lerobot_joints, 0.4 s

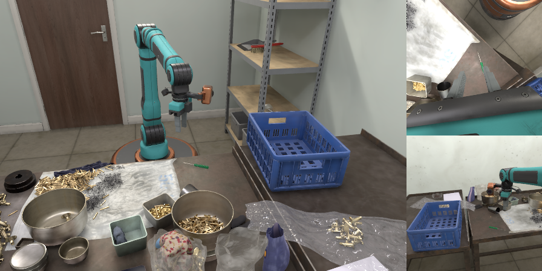R joints -11 -1 101 0 80 -43, 636 109 957, 0 -1 -100, -81 59 0, 41. Camera 1737 -24 1511, -86 18 -47, 20 98 1
{"j1.pos": -10.9, "j2.pos": -0.9, "j3.pos": 101.1, "j4.pos": -0.3, "j5.pos": 79.8, "j6.pos": -42.8, "grip.pos": 37}

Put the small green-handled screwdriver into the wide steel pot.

{"j1.pos": -16.5, "j2.pos": 3.8, "j3.pos": 105.5, "j4.pos": 0.2, "j5.pos": 70.4, "j6.pos": -43.4, "grip.pos": 37}
